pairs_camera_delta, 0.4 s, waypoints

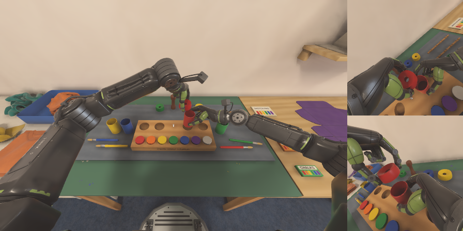R 76 18 583, -85 46 25, -18 -69 70, 44, tips 15 15 124, 24 73 125, 7 74 125, -10 40 58, -21 40 53. L 51 -53 539, 16 73 67, -25 68 -69, 51, tips 16 -11 124, 24 -78 126, 6 -77 125, -10 -42 56, -22 -41 51. Base. Head 0 45. Camera 531, 0 -71 -71

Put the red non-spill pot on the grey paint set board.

R: position x=+55 y=-13 z=-11 rotation rx=+0.0 ry=+0.0 rz=+0.0 grip=-15 thumb thumb_x=+1 thumb_y=+30 thumb_z=-7 index index_x=-2 index_y=-13 index_z=-3 middle middle_x=-1 middle_y=-16 middle_z=-5 ring ring_x=-1 ring_y=+2 ring_z=-2 little little_x=+0 little_y=+1 little_z=-2 | L: position x=-81 y=-35 z=+50 rotation rx=-0.2 ry=-2.2 rz=-2.2 grip=-15 thumb thumb_x=+2 thumb_y=-30 thumb_z=-6 index index_x=-2 index_y=+17 index_z=-3 middle middle_x=+0 middle_y=+14 middle_z=-4 ring ring_x=+0 ring_y=+0 ring_z=+0 little little_x=+0 little_y=+0 little_z=+0 | base forward=+0 left=+0 turn_left=+0.0
